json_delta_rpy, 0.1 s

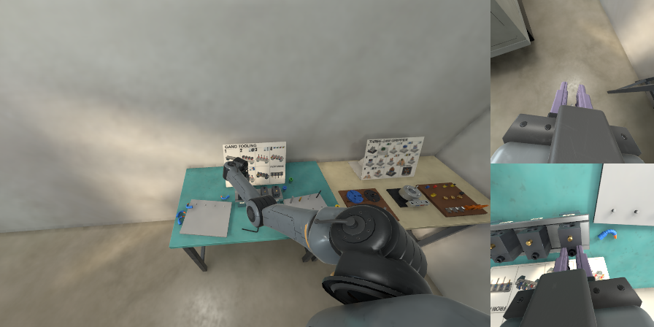R 466 -591 981, 0 -1 -100, 83 56 -1, 18. L 532 294 1104, 60 11 -79, 3 -99 -12, 20. Base. Head -65 46. Camera 194 -73 1811, 29 -63 -72, -91 -42 0

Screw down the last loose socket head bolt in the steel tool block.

{"right": {"position": {"x": 0.0, "y": 0.2, "z": -0.4}, "rotation": {"roll": 0.0, "pitch": 0.1, "yaw": 11.1}}}
